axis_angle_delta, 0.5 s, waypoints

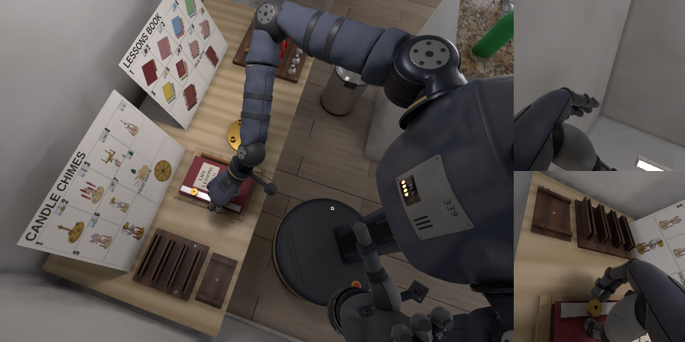R 462 -167 54, 0 0 -100, 88 48 0, 31, tips 14 24 124, 24 70 125, 6 70 125, -10 41 66, -22 39 60. L 319 83 620, 16 -70 70, -3 -71 -70, 96, tips 15 12 123, 21 -106 124, 4 -106 125, -13 -107 122, -28 -104 102. Camera 462 65 898, -12 -35 -93, -98 20 6

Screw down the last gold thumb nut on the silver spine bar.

right position: 0.0 0.0 0.0; rotation: 0.44 0.23 -0.87 0.3; gripper: 0.6; thumb: 0.2 1.8 -0.4; index: -0.1 -1.0 -0.2; middle: 0.0 -1.2 -0.3; ring: 0.0 0.0 -0.3; little: 0.1 0.0 -0.3
left position: 0.0 0.0 0.0
